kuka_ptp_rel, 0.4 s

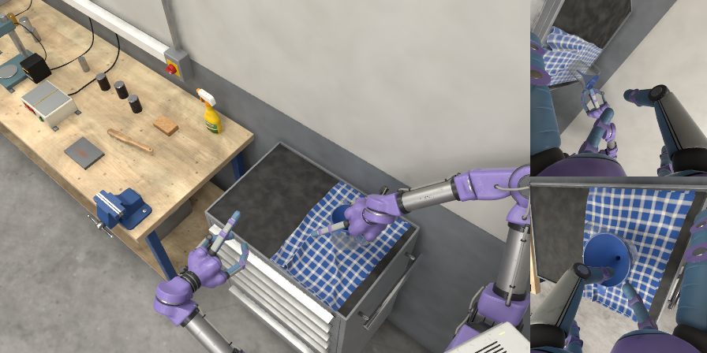R joints -10 143 126 -87 49 72, 521 -401 176, 34 -16 -93, -70 62 -36, 28, tips 0 -24 179, 145 0 159, 0 24 179, -143 0 160. L joints 66 -7 49 -145 114 -17, 756 -81 305, -3 -97 -25, 100 -5 7, 34, tips 0 27 179, 146 0 157, 0 -27 178, -146 0 157. Camera 166 390 1640, 40 -43 -81, -80 -60 -7

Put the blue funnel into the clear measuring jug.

R: PTP_REL {A1 1.95, A2 0.03, A3 0.50, A4 1.12, A5 1.41, A6 -1.49}
R: GRIP(29.3)
R: SET_thumb({thumb_x 0.0, thumb_y -1.0, thumb_z 0.4})
R: SET_middle({middle_x 0.0, middle_y 1.3, middle_z -0.1})
R: SET_ring({ring_x -1.6, ring_y 0.0, ring_z -1.8})
L: PTP_REL {A1 -0.04, A2 0.00, A3 0.10, A4 -0.01, A5 0.03, A6 0.03}
L: GRIP(72.9)
L: SET_thumb({thumb_x 0.0, thumb_y 24.3, thumb_z 0.1})
L: SET_middle({middle_x 0.1, middle_y -24.9, middle_z -0.1})
